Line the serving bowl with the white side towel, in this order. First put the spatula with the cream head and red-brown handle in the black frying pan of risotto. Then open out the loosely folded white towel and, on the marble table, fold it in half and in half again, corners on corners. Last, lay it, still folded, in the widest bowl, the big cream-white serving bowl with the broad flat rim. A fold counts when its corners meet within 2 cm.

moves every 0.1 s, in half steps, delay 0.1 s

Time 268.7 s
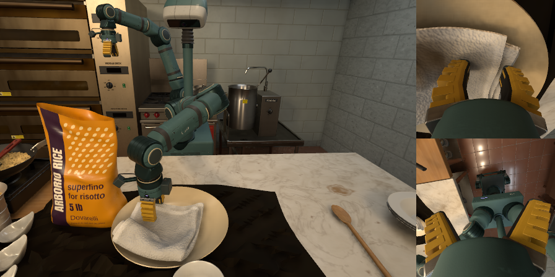C521 R380509554500600500491500600087e430482619 L464608389502599514512486598047e506540452

L500512500
L500512500
L500512500
L500500500
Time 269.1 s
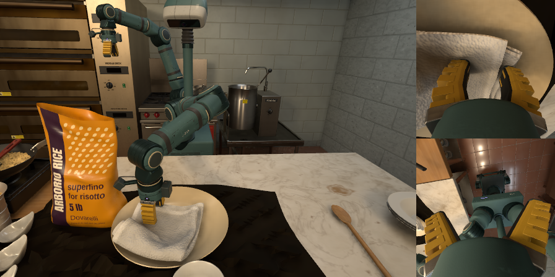C521 R380509554500600500491500600087e430482619 L464610389501599514512486598047e506541452

hold
hold
hold
hold
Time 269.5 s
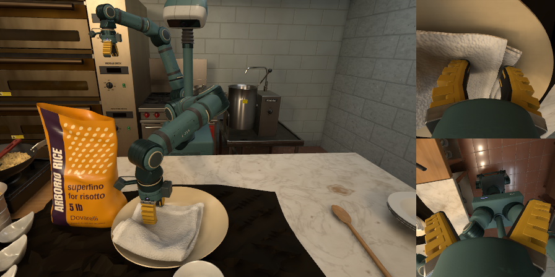C521 R380509554500600500491500600087e430482619 L464610389502599514512486598047e506541452

hold
hold
L500504500500500500490
L500504500500500500490
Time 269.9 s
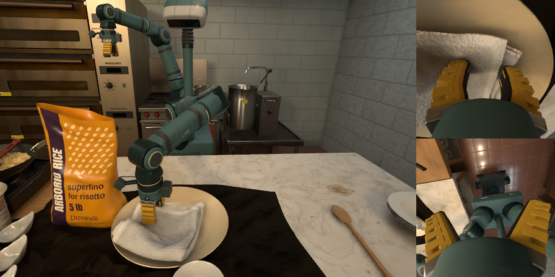C521 R380509554500600500491500600087e430482619 L464610389501599514512486598047e506541452

L500504500503500499490
L500506500
L500506500500500500500
L500506500500500500490
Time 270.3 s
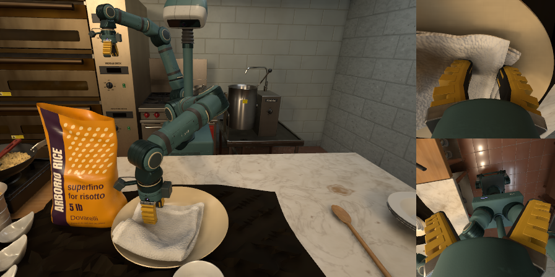C521 R380509554500600500491500600087e430482619 L464610389502599514512486598039e506541452

L500506500500500500490
L500506500500500500490
L499504502503500499490
L499504502503500499490
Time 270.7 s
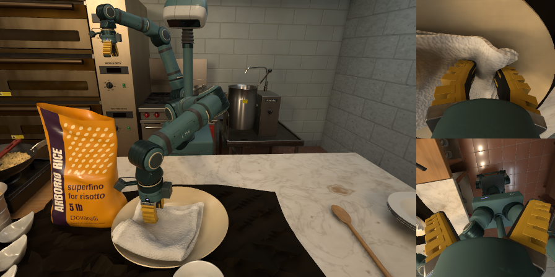C521 R380509554500600500491500600087e430482619 L464610389501599513512487598031e506541452

L499506502502502501490
L499504502500502500490
L499504502500500500490
L497504501503500499492
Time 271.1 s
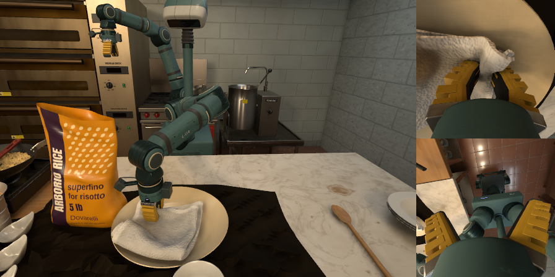C521 R380509554500600500491500600087e430482619 L464610389501599513512487598015e506541452

L497504501503500499493
L500504500500500500495
hold
hold
